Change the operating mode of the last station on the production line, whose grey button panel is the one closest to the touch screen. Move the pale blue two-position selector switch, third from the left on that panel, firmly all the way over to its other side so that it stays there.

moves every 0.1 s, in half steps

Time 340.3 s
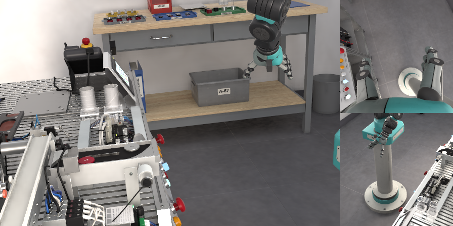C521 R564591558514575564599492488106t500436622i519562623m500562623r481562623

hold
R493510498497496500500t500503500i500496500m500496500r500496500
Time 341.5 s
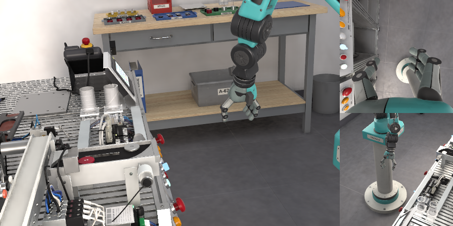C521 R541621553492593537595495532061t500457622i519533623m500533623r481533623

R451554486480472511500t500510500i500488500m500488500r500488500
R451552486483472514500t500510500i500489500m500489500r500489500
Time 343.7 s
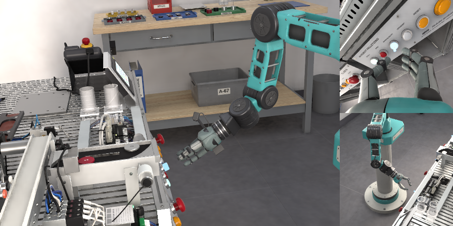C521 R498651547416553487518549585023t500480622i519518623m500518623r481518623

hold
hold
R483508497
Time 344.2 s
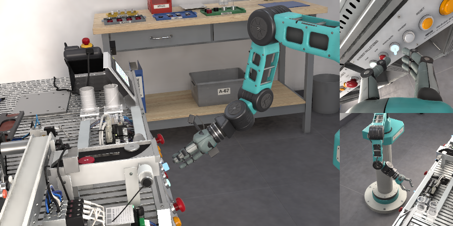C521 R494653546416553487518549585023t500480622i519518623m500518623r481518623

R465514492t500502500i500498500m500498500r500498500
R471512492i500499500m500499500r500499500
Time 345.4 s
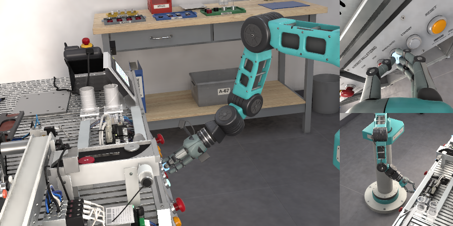C521 R487655545416553486517549585005t500492622i519505623m500512623r481505623

R500500500514492503500t500502499i500499499m500498499r500499499
R500500500530482505500t500508496i500497498m500494498r500497498
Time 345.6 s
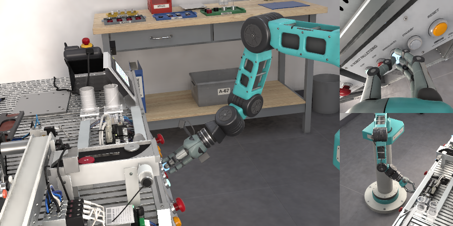C521 R487655545416553487514545588005t500492622i519504623m500512623r481504623

R500500500552468509500t500513492i500494497m500491497r500494497
R501500501575454512500t500515492i500494497m500490497r500494497
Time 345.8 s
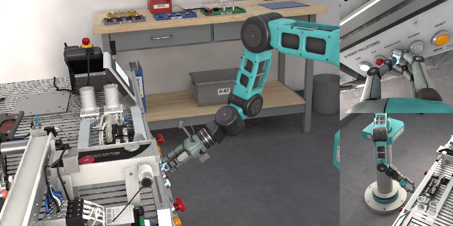C521 R487656545416553487498521598002t500494621i519501621m500511623r481501621

R501500501582448514500i500495498m500489497r500495498
R500500503583448515500t500513493m500488496
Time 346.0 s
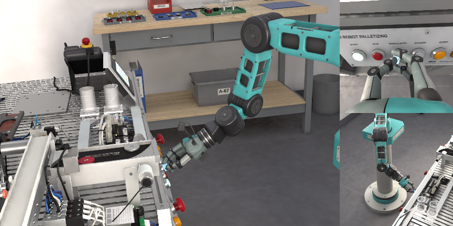C521 R487656545416553486477489597002t500495621i519498620m500511623r481498620

R500498503583448515500
R500498503582450514500
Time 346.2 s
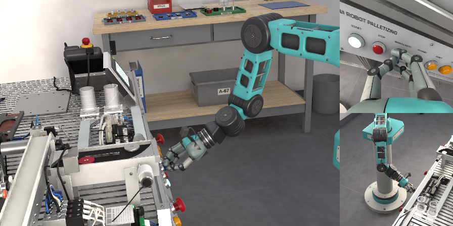C521 R487656545416553487461458582002t500494621i519497620m500511623r481497620

R499496501562462510500i500499500r500499500
R499496501539476507500
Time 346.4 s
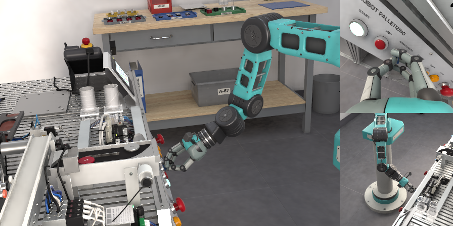C521 R487656545416553487453441566002t500494621i519497620m500511623r481497620

R499496501520488503500
hold
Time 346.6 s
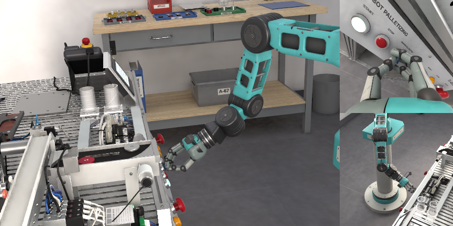C521 R487656545416553487451438561002t500494621i519496620m500511623r481496620

R499496501501498501500
hold
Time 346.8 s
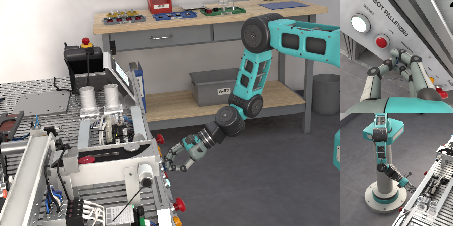C521 R487656545416553487451437560002t500494621i519496620m500510623r481496620

hold
R500496500t500511495m500491497
R501494501t500504498m500497499
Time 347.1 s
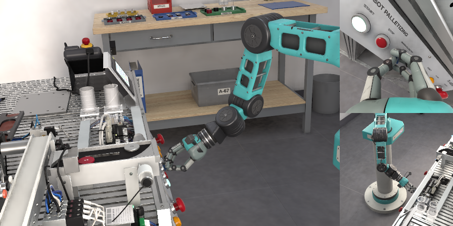C521 R487656545416553487451437560002t500493621i519496620m500510623r481496620

R506494503t500499500m500501500
R511492503t500501499m500500499
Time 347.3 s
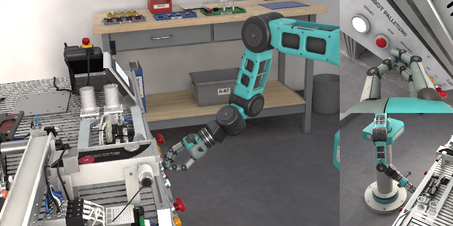C521 R488655545416552487451437560005t500491622i519496620m500511623r481496620

R523486503t500501499i500501500m500501500r500501500
R534478504
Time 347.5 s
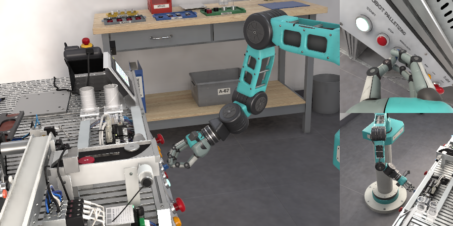C521 R491653546416553487451437560003t500493621i519497620m500511623r481497620

R548462507t500496500i500511502m500504500r500511502
R556450510t500492500i500515503m500507500r500515503
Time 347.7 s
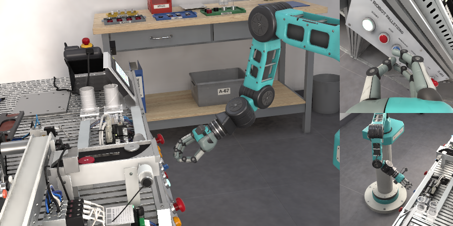C521 R497648547416553487451437561007t500491621i519501621m500513623r481501621

R556448510t500489501i500518503m500510500r500518503
R552450509t500487501i500516502m500512501r500516502
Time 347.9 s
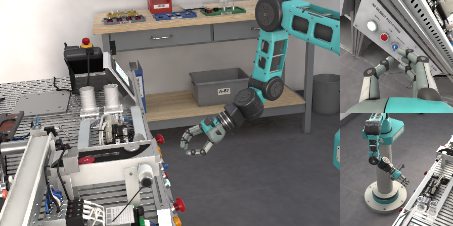C521 R503642548416553487451437561019t500485622i519512623m500519623r481512623

R542460507t500487500i500515501m500512500r500515501
R530472505t500487500i500514500m500512500r500514500
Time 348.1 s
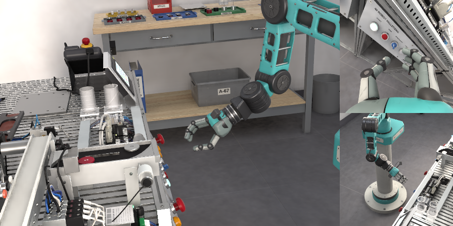C521 R507639548416553487451437561030t500480622i519519623m500524624r481519623

R516486502t500487500i500513500m500512500r500513500
Rt500487500i500512500m500512500r500512500
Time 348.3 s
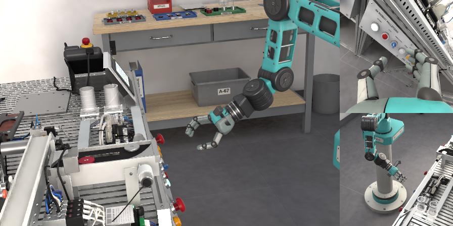C521 R509637548416553487451437560047t500471622i519528623m500533624r481528623

Rt500488500i500511500m500510500r500511500
hold
